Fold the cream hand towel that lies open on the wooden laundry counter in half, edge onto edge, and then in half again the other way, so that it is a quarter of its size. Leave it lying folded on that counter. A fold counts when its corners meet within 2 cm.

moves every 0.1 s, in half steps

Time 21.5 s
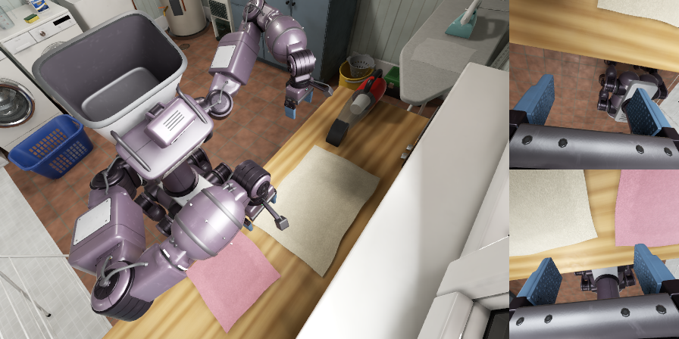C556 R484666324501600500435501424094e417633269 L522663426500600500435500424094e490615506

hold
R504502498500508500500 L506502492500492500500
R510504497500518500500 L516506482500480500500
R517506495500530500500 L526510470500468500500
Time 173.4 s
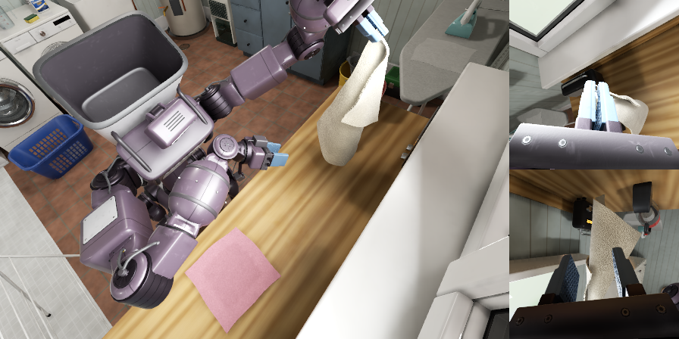C556 R503649362586547521465523591045e425634275 L552571373568559457427562470003e527612447

R503522510519514508500 L512496491518498468500
R504524508519512508500 L510498490516498470500
R503522505518512506497 L512500491517498472500
R503518505516510505500 L511500493514500476500
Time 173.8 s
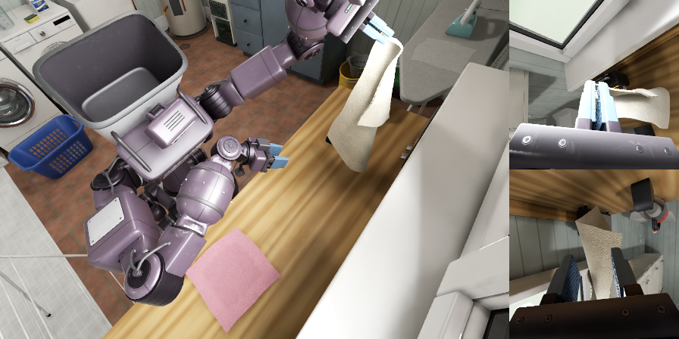C556 R504654364585549519474508596042e429639276 L555570371581548465444580478003e527612447

R501512506512508504500 L507498495512500479500e498496506
R500510503509506505500 L504498498507500485500
R500506503506504502500 L501498498505500491500
R502506501 L502502497504500495500
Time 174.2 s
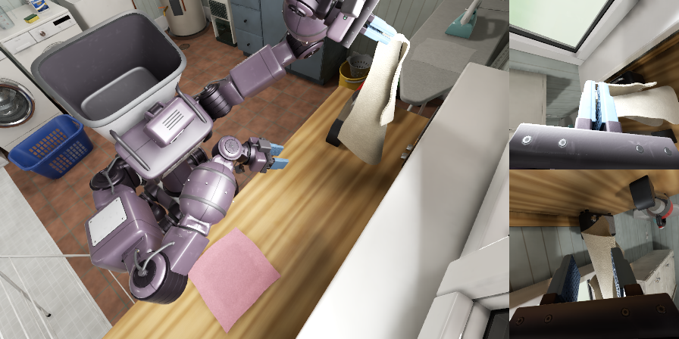C556 R504656365585550519478500598042e430642277 L556570370586540468453587483003e527611448

hold
hold
hold
hold
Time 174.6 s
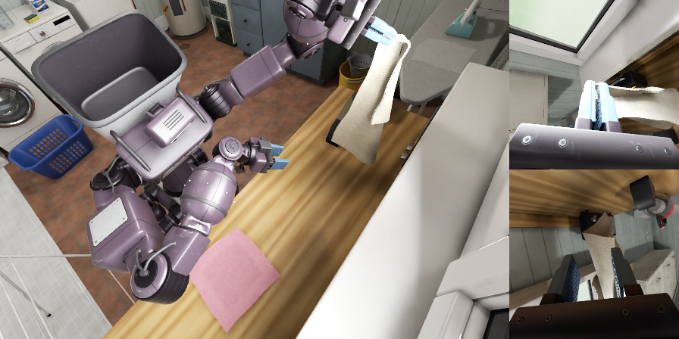C556 R504656365585550519478500598042e430642277 L556570370586539468454587484003e527611448

hold
R501502498 L503502500
L502502501
R500500500
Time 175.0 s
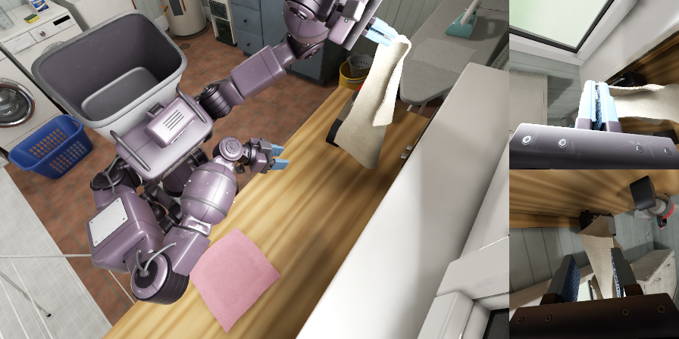C556 R504657365585550519478500598042e430642277 L556570370586539468454587484003e527612448

hold
hold
hold
hold
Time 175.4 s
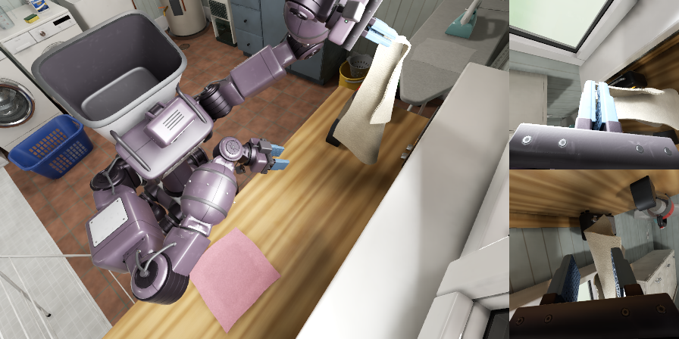C556 R504657365585550519478500598042e430642277 L557570370586539468454587484003e527612448

R500500500
hold
hold
hold
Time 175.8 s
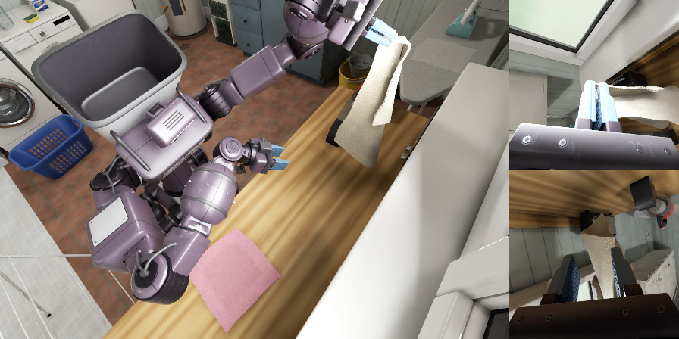C556 R504657365585550519478500598042e430642277 L557570370586539468454587484003e527612448

hold
hold
hold
hold
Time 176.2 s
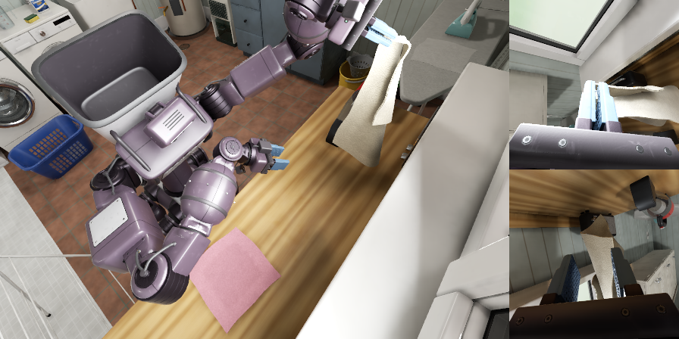C556 R504657365585550519478500598042e430642277 L557570370586539468454587484003e527612448

hold
hold
hold
hold
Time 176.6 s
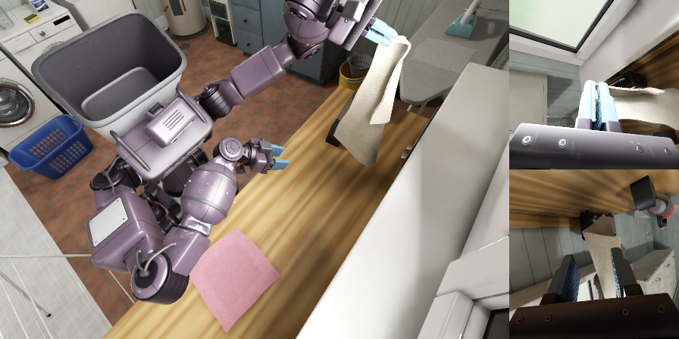C556 R504657365585550519478500598042e430642277 L557570370586539468454587484003e527612448

hold
hold
hold
hold
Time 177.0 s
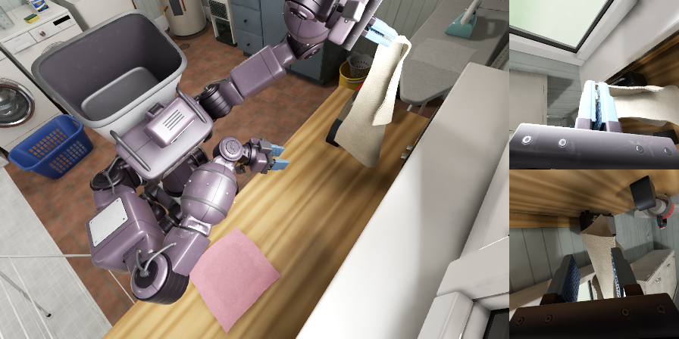C556 R504657365585550519478500598042e430642277 L557570370586539468454587484003e527612448

hold
hold
hold
hold
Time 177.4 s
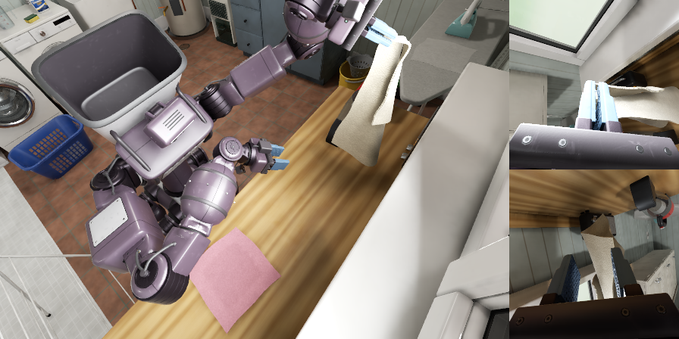C556 R504657365585550519478500598042e430642277 L557570370586539468454587484003e527612448

hold
hold
hold
hold
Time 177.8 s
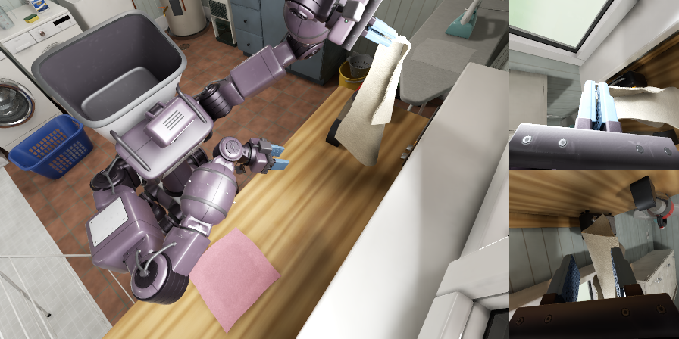C556 R504657365585550519478500598042e430642277 L557570370586539468454587484003e527612448

hold
hold
hold
hold
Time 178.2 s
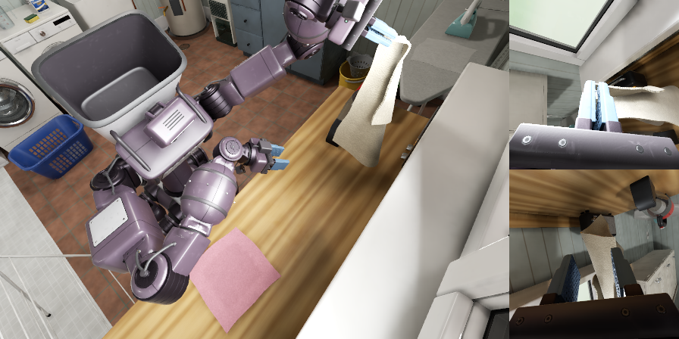C556 R504657365585550519478500598042e430642277 L557570370586539468454587484003e527612448

hold
hold
hold
hold
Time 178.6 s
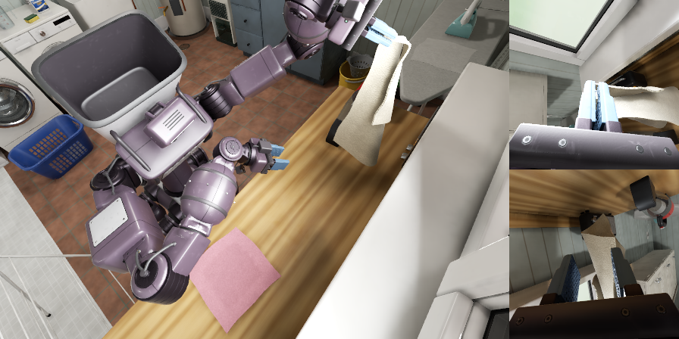C556 R504657365585550519478500598042e430642277 L557570370586539468454587484003e527612448

hold
hold
hold
hold
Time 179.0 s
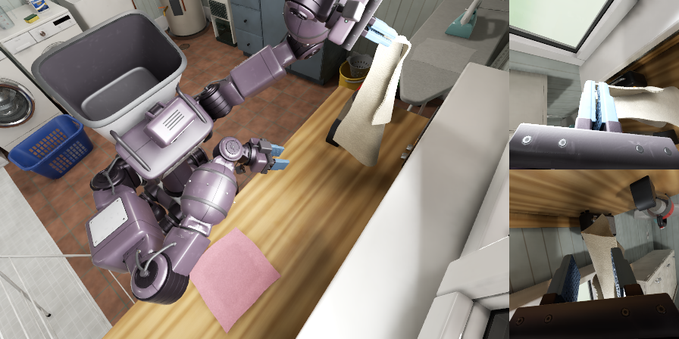C556 R504657365585550519478500598042e430642277 L557570370586539468454587484003e527612448

hold
hold
hold
hold
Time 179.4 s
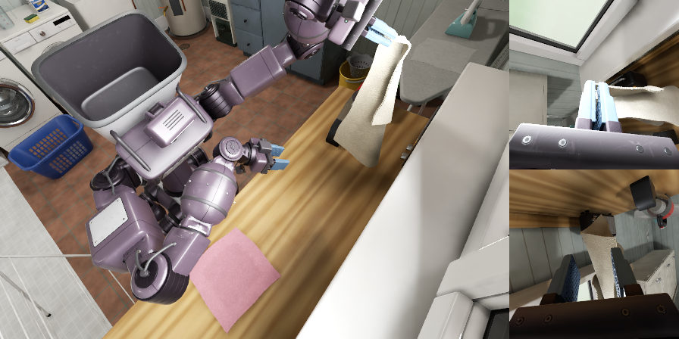C556 R504657365585550519478500598042e430642277 L557570370586539468454587484003e527612448

hold
hold
hold
hold
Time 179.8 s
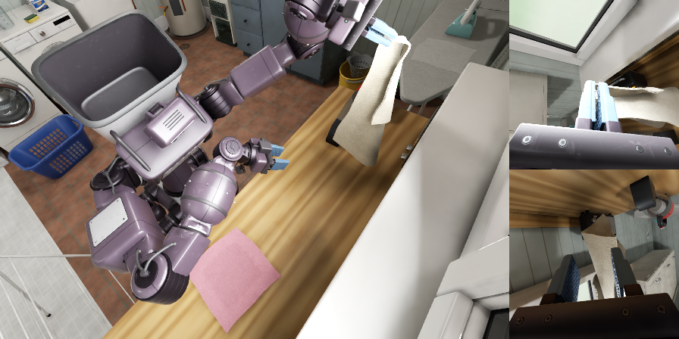C556 R504657365585550519478500598042e430642277 L557570370586539468454587484003e527612448

hold
hold
hold
hold
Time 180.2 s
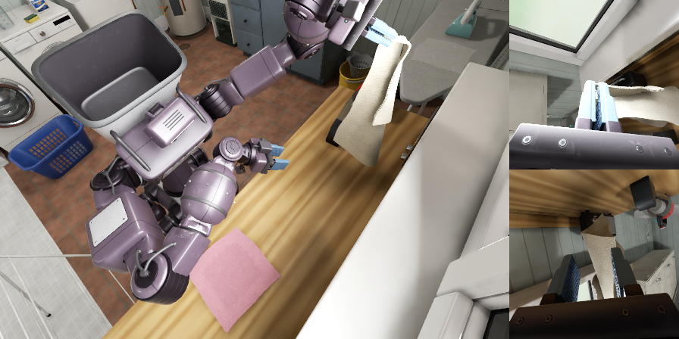C556 R504657365585550519478500598042e430642277 L557570370586539468454587484003e527612448

hold
hold
hold
hold
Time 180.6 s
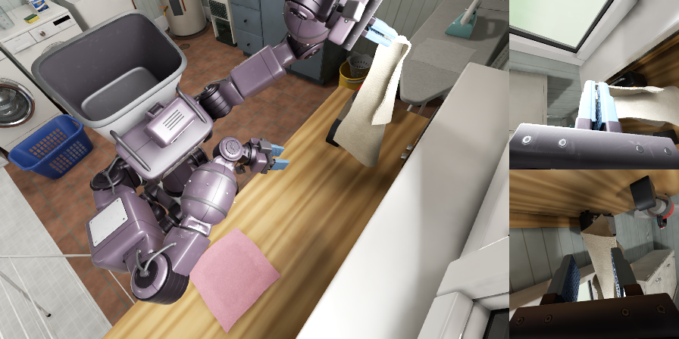C556 R504657365585550519478500598042e430642277 L557570370586539468454587484003e527612448

hold
hold
L494502495
L486506492
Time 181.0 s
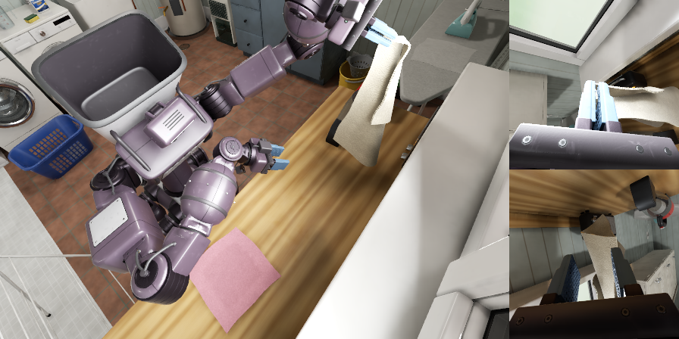C556 R504657365585550519478500598042e430642277 L556571369586539468454587484003e527612447

L477512487
L474514485
L468516482
L463520479
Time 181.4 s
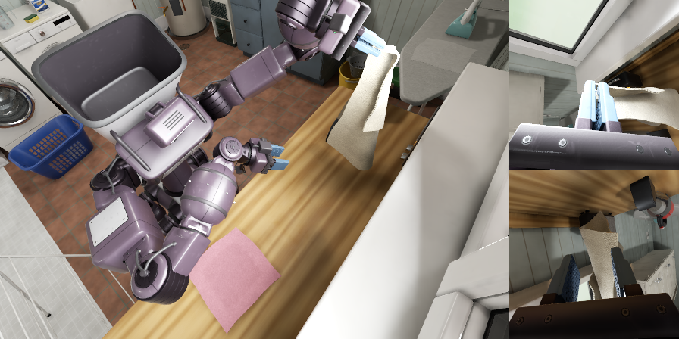C556 R504657365585550519478500598042e430642277 L551573367586539468454587484003e528612446

L463520479
L465518480
L471514485
L477512487
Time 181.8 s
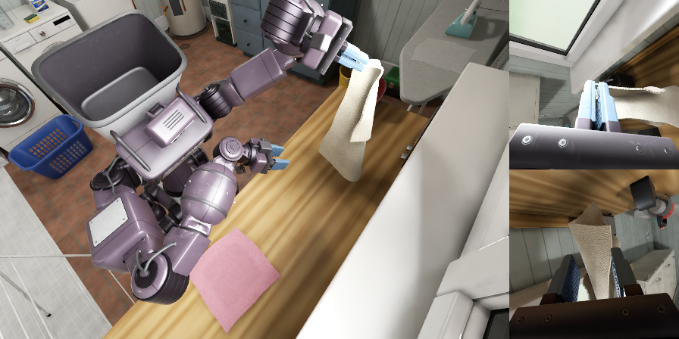C556 R504657365585550519478500598042e430642277 L543577362586539468454587484003e528612442

L485510490e497494495
L488506493
L494502498
hold
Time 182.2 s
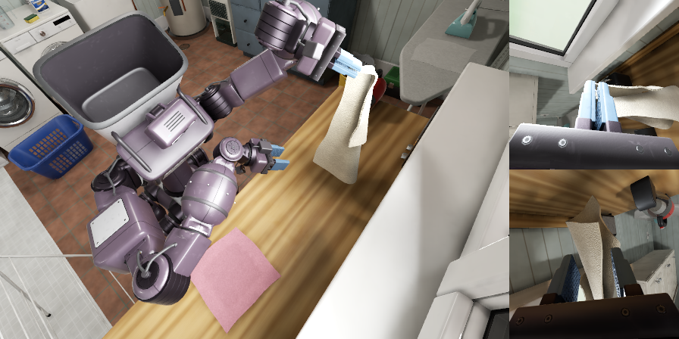C556 R505657364585550519478500598042e431643277 L540579360586539468454587484003e528611442

L499498502
hold
hold
hold
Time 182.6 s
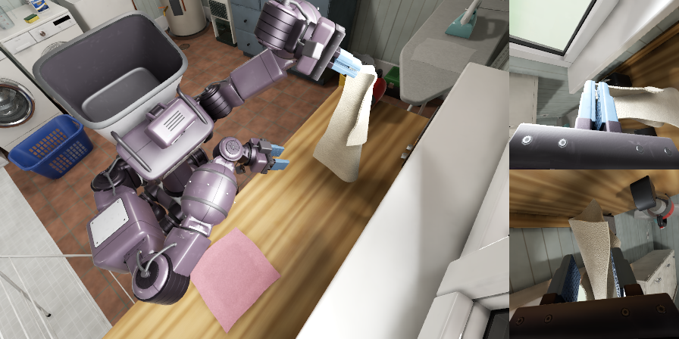C556 R504657364585550519478500598042e431643277 L540579360586539468454587484003e527611442

hold
hold
hold
hold
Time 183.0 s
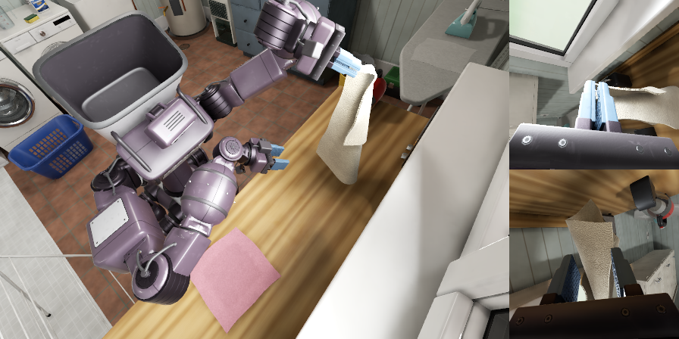C556 R504657365585550519478500598042e431643277 L540579360586539468454587484003e527611442

hold
hold
hold
hold
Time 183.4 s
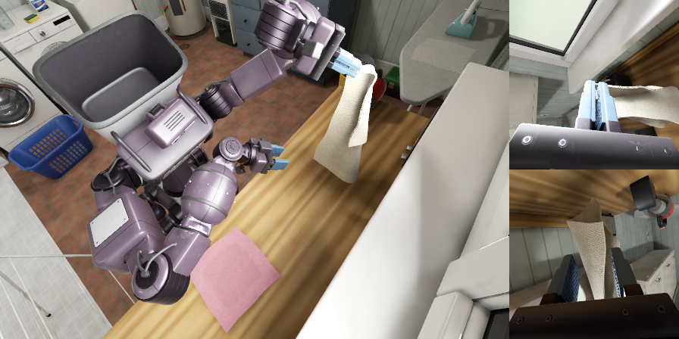C556 R504657365585550519478500598042e431643277 L540579360586539468454587484003e527611442

hold
hold
hold
hold
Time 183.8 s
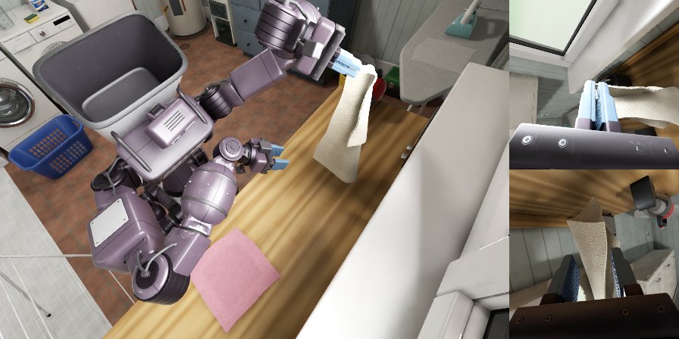C556 R504657365585550519478500598042e431643277 L540579360586539468454587484003e527611442

hold
hold
hold
hold
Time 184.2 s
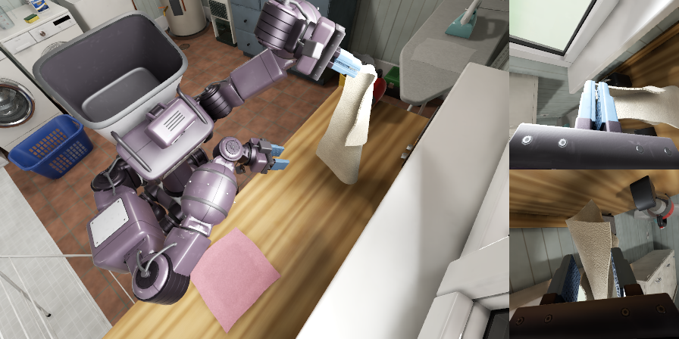C556 R504657365585550519478500598042e431643277 L540579360586539468454587484003e527611442

hold
hold
hold
hold
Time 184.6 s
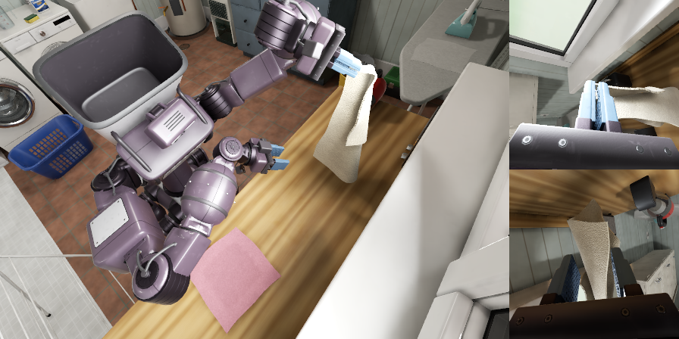C556 R504657365585550519478500598042e431643277 L540579360586539468454587484003e527611442

hold
hold
hold
hold
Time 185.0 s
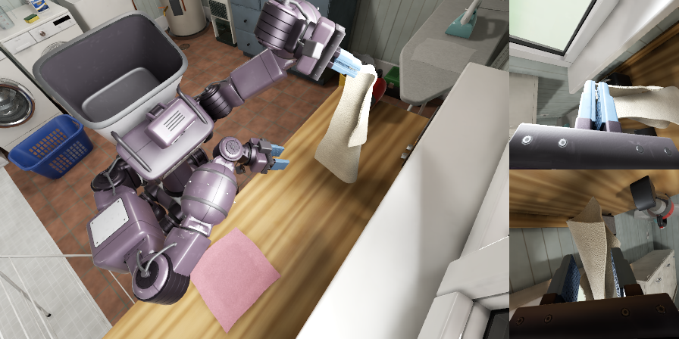C556 R504657365585550519478500598042e431643277 L540579360586539468454587484003e527611442

hold
hold
hold
hold
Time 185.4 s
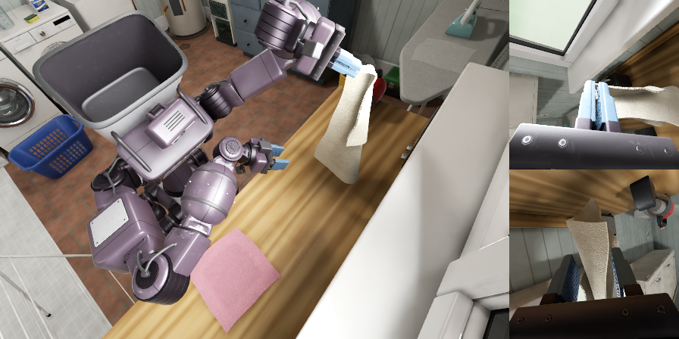C556 R504657365585550519478500598042e431643277 L540579360586539468454587484003e527611442

hold
hold
hold
hold
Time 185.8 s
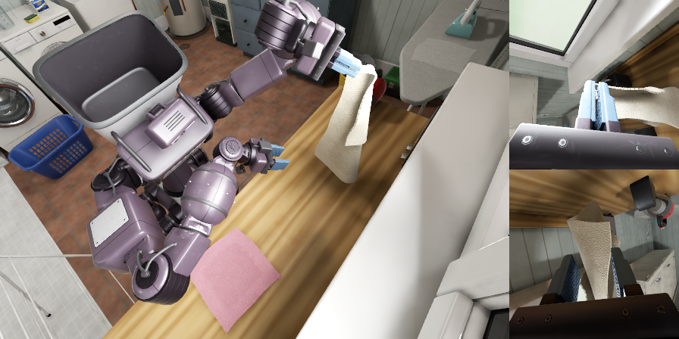C556 R504657365585550519478500598042e431643277 L540579360586539468454587484003e527611442

hold
hold
hold
hold
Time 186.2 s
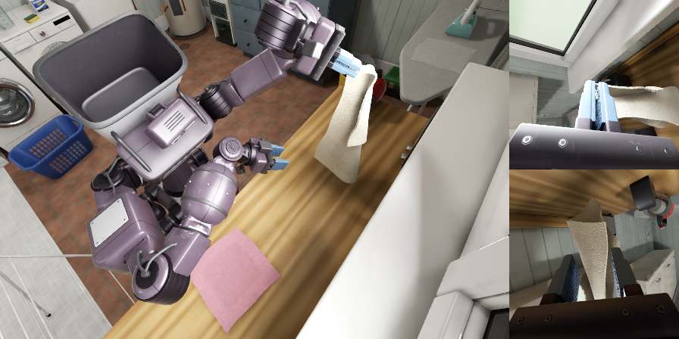C556 R504657365585550519478500598042e431643277 L540579360586539468454587484003e527611442

hold
hold
hold
hold
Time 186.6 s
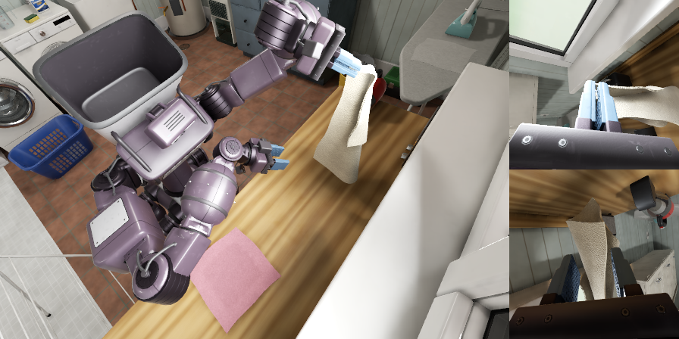C556 R504657365585550519478500598042e431643277 L540579360586539468454587484003e527611442

hold
hold
hold
hold
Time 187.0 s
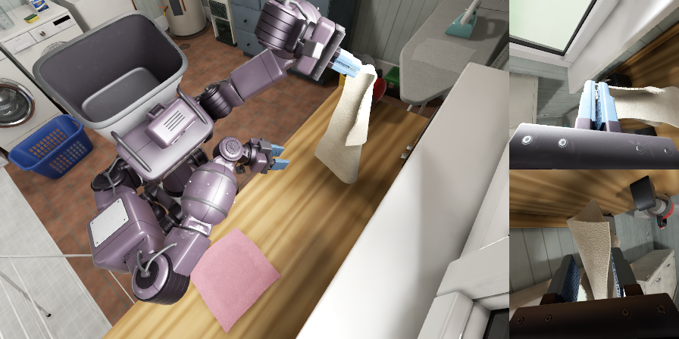C556 R504657365585550519478500598042e431643277 L540579360586539468454587484003e527611442

hold
hold
hold
hold
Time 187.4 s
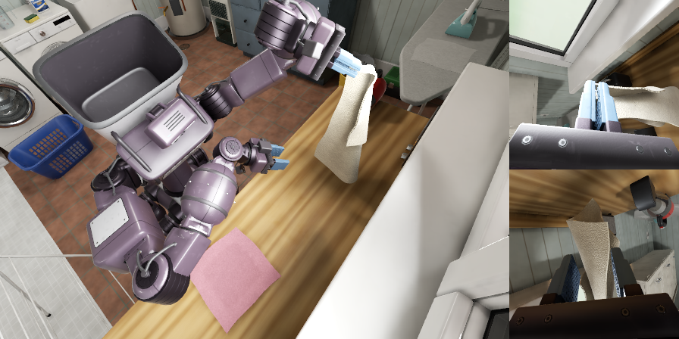C556 R504657365585550519478500598042e431643277 L540579360586539468454587484003e527611442

hold
hold
hold
hold
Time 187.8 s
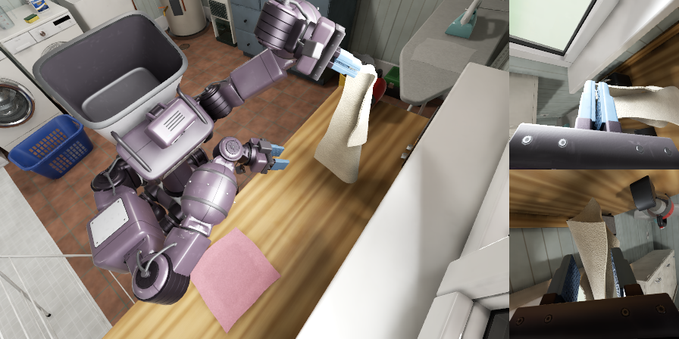C556 R504657365585550519478500598042e431643277 L540579360586539468454587484003e527611442

hold
hold
hold
hold
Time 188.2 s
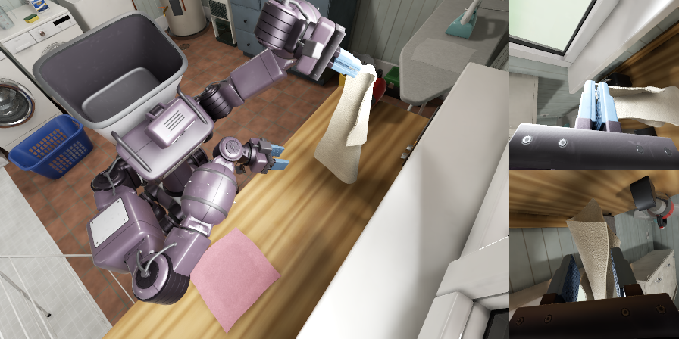C556 R504657365585550519478500598042e431643277 L540579360586539468454587484003e527611442

hold
hold
hold
hold
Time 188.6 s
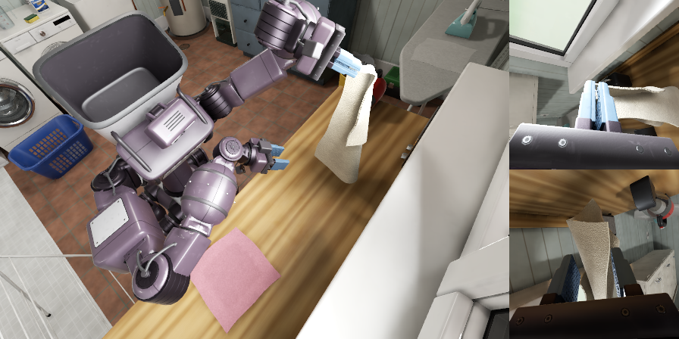C556 R504657365585550519478500598042e431643277 L540579360586539468454587484003e527611442

hold
hold
hold
hold
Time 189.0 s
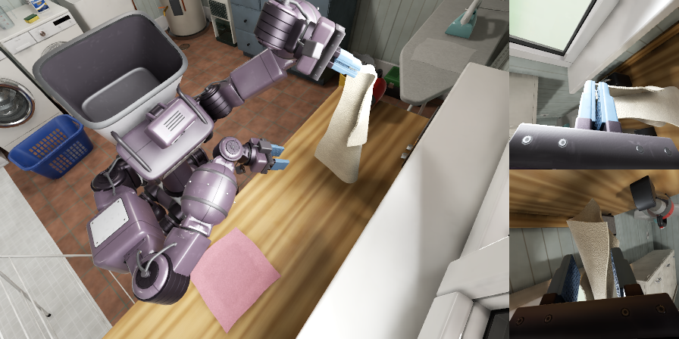C556 R504657365585550519478500598042e431643277 L540579360586539468454587484003e527611442

hold
hold
hold
hold
hold
